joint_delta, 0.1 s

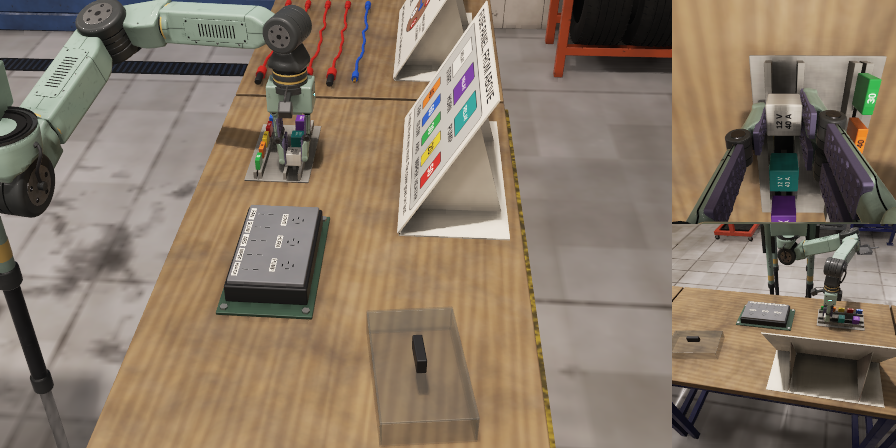R joints -75 110 83 96 69 95 73, 689 208 924, 0 0 -100, -99 11 0, 27. Torso joints 580. Base. Camera 771 -1219 1757, 0 82 -58, 100 -1 -2

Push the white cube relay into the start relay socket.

R500502498497497503501492
